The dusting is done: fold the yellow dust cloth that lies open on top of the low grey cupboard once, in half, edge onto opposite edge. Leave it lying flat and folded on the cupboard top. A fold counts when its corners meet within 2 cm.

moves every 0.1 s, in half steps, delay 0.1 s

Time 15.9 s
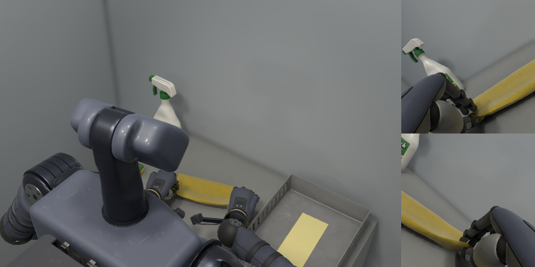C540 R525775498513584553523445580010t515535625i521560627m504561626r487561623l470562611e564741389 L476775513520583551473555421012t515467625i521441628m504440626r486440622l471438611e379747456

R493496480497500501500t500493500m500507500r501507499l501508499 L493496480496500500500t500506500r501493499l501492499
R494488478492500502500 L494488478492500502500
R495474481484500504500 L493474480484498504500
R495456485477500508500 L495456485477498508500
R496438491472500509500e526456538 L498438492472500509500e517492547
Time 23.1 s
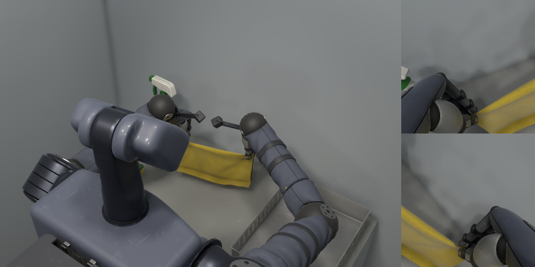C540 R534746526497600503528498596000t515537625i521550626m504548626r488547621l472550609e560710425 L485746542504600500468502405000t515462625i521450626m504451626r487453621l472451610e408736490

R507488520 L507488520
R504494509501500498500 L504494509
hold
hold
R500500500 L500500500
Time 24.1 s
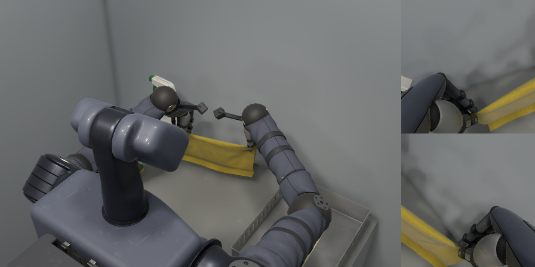C540 R535744530498600503528498596000t515537625i521550626m504548626r488547621l472550609e556707429 L486744547504600501468502405000t515462625i521450626m504451626r487453621l472451610e412734493

hold
hold
hold
hold
hold
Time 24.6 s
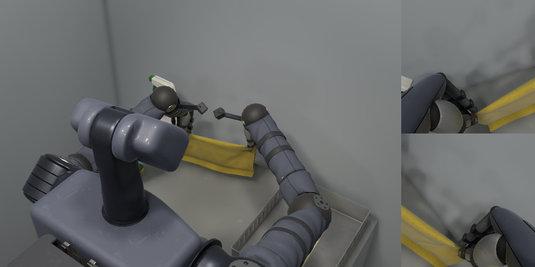C540 R535744530498600503528498596000t515537625i521550626m504548626r488547621l472550609e556707429 L486744547504600501468502405000t515462625i521450626m504451626r487453621l472451610e412734493

hold
hold
hold
hold
hold
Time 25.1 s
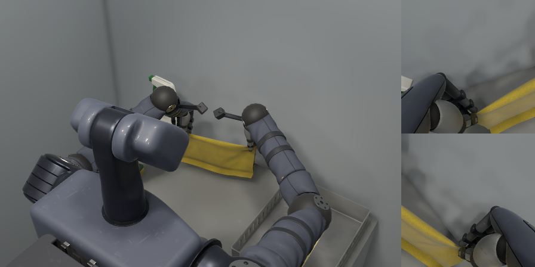C540 R535744530498600503528498596000t515537625i521550626m504548626r488547621l472550609e556707429 L486744547504600501468502405000t515462625i521450626m504451626r487453621l472451610e412734493

hold
hold
hold
hold
hold
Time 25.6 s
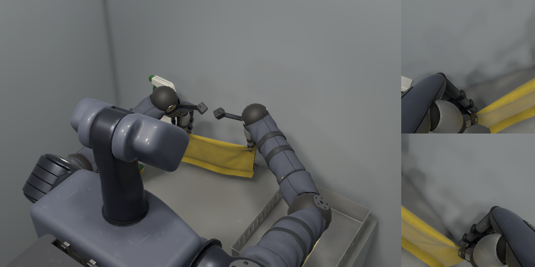C540 R535744530498600503528498596000t515537625i521550626m504548626r488547621l472550609e556707429 L486744547504600501468502405000t515462625i521450626m504451626r487453621l472451610e412734493

hold
hold
hold
hold
R507504500500508500500 L512504511500506500500
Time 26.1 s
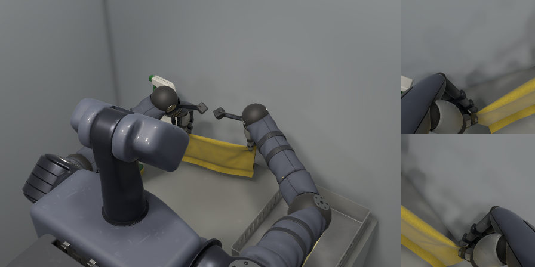C540 R535744530498600503528498596000t515537625i521550626m504548626r488547621l472550609e556707429 L486744547504600501468502405000t515462625i521450626m504451626r487453621l472451610e412734493

R516510500500516500500 L526510527500514500500
R522518501500520500500 L539516536500522500500
R526524503500524500500 L545522542502526501500
R522526501500524500500 L542524540503524499500
R518522501500520500500 L535522532501520498500
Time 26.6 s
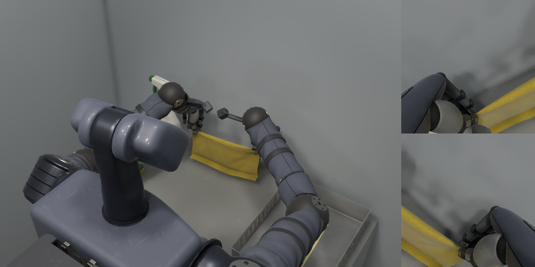C540 R540748530498600504544498590000t515537625i521550626m504548626r488547621l472550609e555708429 L495748555503600500453502412000t515462625i521450626m504451626r487453621l472451610e417732495

R512516500500512500500 L523516520501512498500
R505510496500508500500 L512510507501506498500
R487508474 L491510479
R470510453 L471510454
R461510436e532526465 L458508437
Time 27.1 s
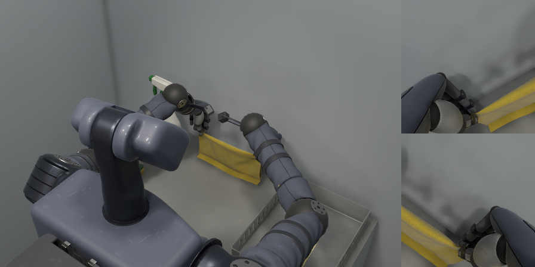C540 R540752527498600504552498585000t515537625i521550626m504548626r488547621l472550609e555711428 L498752556504600500446502416000t515462625i521450626m504451626r487453621l472451610e420731495

R456508428e532524465 L454508427e433518476
R456508428501500498500e524526466 L456510428501502498500
R458510432502500497500e519526467 L458512432503502499500
R464512442504500498500 L464512442504500498500
R472514456504500498500 L472512456505500496500
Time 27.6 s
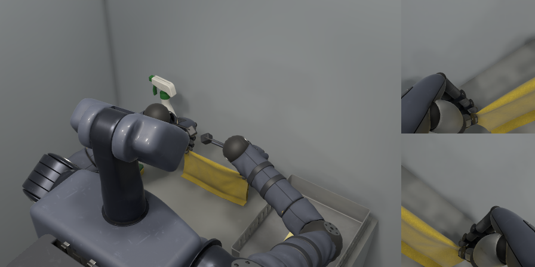C540 R529755509500600506552495585000t515537625i521550626m504548626r488547621l472550609e562718419 L486755537506600503445505416000t515462625i521450626m504451626r487453621l472451610e402737488

R484508475504498498500 L486508476504500498500
L495502493
hold
hold
hold
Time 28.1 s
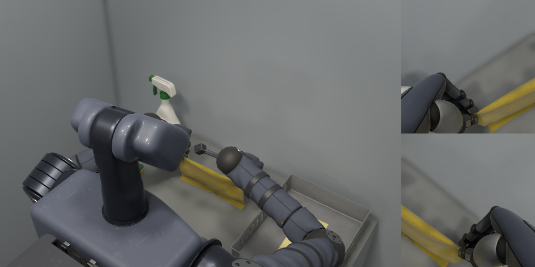C540 R526756504501600509551492586000t515537625i521550626m504548626r488547621l472550609e563721415 L483756533507600505446508416000t515462625i521450626m504451626r487453621l472451610e396738484

hold
R505468507497500501500 L505468507497500501500
R511440518496500502500 L511440518496500502500
R521442535494500503500 L523442536495500504500
R534466554493500505500 L534466554493500505500
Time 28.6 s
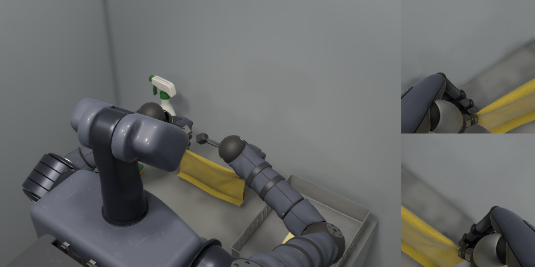C540 R528748507500600507551494586000t515537625i521550626m504548626r488546621l472550609e563718418 L485748536506600503446506416000t515462625i521450626m504451626r487453621l472451610e399736487

R549492579e482464536 L549492579
R562516598e469468542 L562516598
R563528596e457476542 L562528598
R517544526505500496500e486512504 L516544528506500497500
R464560442511500493500 L462562441510500494500
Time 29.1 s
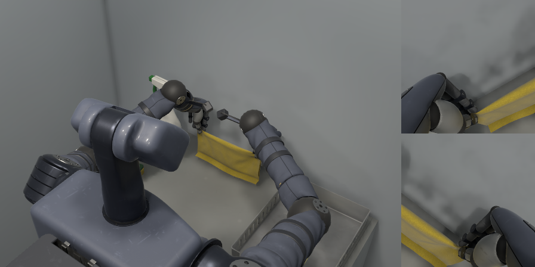C540 R541750528498600503551498586000t515537625i521550626m504548626r488547621l472550609e556709428 L499749557504600499445502416000t515462625i521450626m504451626r487453621l472451610e419730497

R436572394515500490500 L432572394514500492500
R434576393524502486500 L433574392524500486500
R440584403532502481500 L440582403533500479500
R443568410535500479500e503568430 L445566411536500477500
R446540414536498477500e497554441 L448540415536500477500
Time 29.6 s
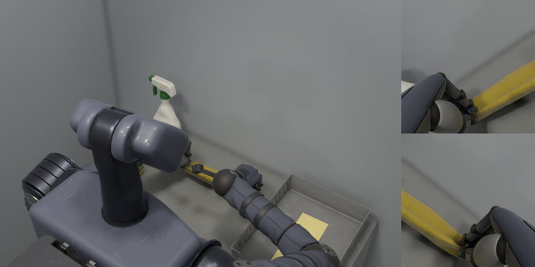C540 R526770504511596524550474582000t515537625i521550626m504548626r488546621l472550609e561728411 L483769533517596520447526419000t515462625i521450626m504452626r487453621l472451610e392743476

R456524428534500478500e491544456 L456524428534500478500
R466520446529500482500e486536469 L468520447529500482500
R478514469519500488500 L481514468520500489500
R488508484510500494500 L489510482511500493500
R495504493 L495504493
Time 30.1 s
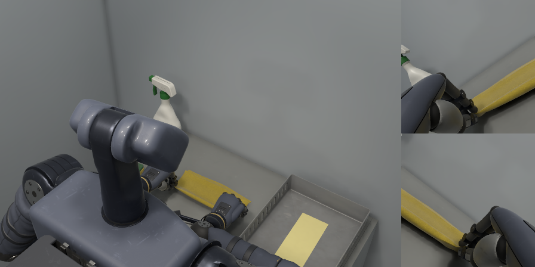C540 R517774490526584547543446572000t515537625i521550626m504548626r488546621l472550609e559739400 L475774519531584544454554430000t515462625i521450626m504452626r487453621l472451610e377749445

R499502497501500498500
R500500500 L500500500
hold
hold
hold
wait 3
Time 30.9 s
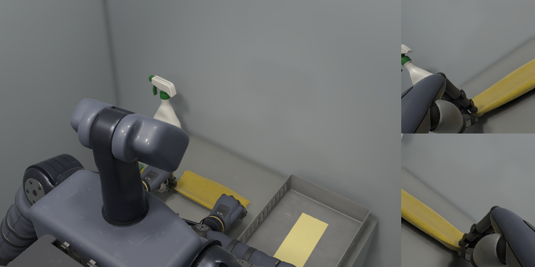C540 R517774490526584548543445572000t515537625i521550626m504548626r488546621l472550609e558740400 L474774518532584544454555430000t515462625i521450626m504452626r487453621l472451610e376749442

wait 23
R498500499 L498500499
R498500496t501509497i500497499m500500499r499504501l500502501 L498500496t501491497i500504499m500500499r500496501l500497500
R496502491t500497499i500511502m500511501r499511501l498512502 L495502493t500503499i500492501m500489500r499488501l498488501
R494502487t500485499i500519501m500518500r499522502l499523501 L494502487t500515499i500480500m500475501r500479502l499476501
R492502486t500482500i500523500m500520500r500521500l501523499 L492502486t500519500i499479500m500482500r500481500l501477499
R490502485i500516498m500514499r501514499l503510499 L491500483t500515500i500484499m500486499r501488499
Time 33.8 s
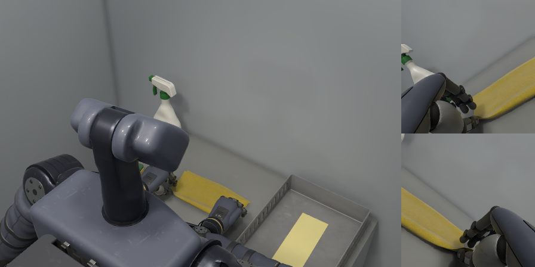C540 R516775488526583548543445572017t515530624i521562628m504562626r487563623l470567611e558741399 L473775517532584544454555430020t515470624i521437626m504434627r487437623l470433611e375749440

R489500482t500493500m500509500r501508498l502506499 L489498482r500491499
R488496481496500502500 L488496481498500503500r500494499
R489488480493500505500e504496500 L488490481494500506500i500499500l500499500
R489472482486500508500r500501500 L489474482486500508500
R492456486479500513500 L492456486480500511500
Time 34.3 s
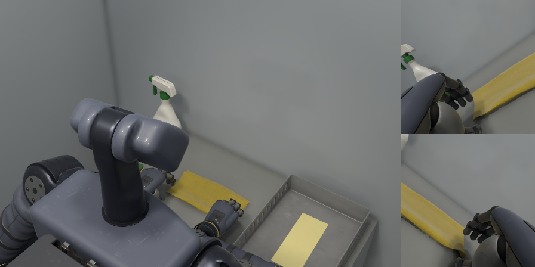C540 R513773483524586545544449574040t515519625i521574626m504574626r488574621l473576609e558742398 L470773511530586541453551428040t515481624i521426625m504426625r487425621l472423609e372747437

R495440493475500516500 L495438493475500516500
R498430496474500517500e507474532 L498430496472500516500e500464604
R499432502475500516500 L501432498475500516500e513468598
R501442503480500511500 L502442501480500514500
R502466501489500507500 L502466501488500509500
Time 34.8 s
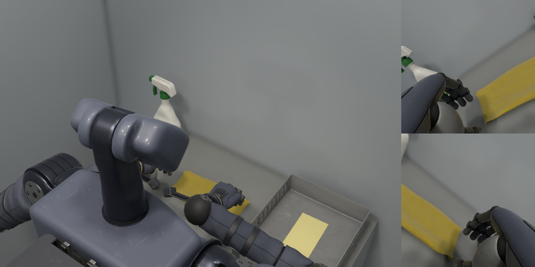C540 R511757481511596525550473583040t515519625i521574626m504574626r488575621l473576609e560736404 L469757509518596521448528419040t515481624i521426625m504426625r487425621l472423609e370739459

R500488500496500502500 L500488500
hold
hold
hold
hold
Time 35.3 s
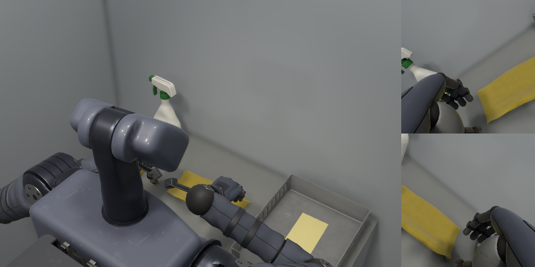C540 R511754481509597521550477583040t515519625i521574626m504574626r488575621l473576609e560735406 L468754509515597518447523418040t515481624i521426625m504426625r487425621l472423609e372737465

hold
hold
hold
hold
hold
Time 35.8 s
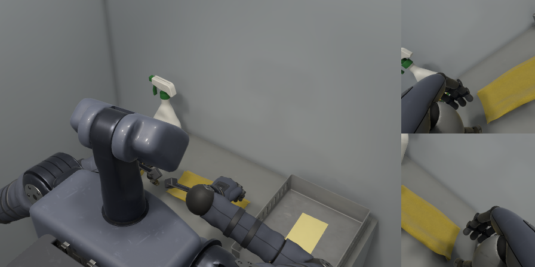C540 R511754481509597521550477583040t515519625i521574626m504574626r488575621l473576609e560735406 L468754509515597518447523418040t515481624i521426625m504426625r487425621l472423609e372737465

done
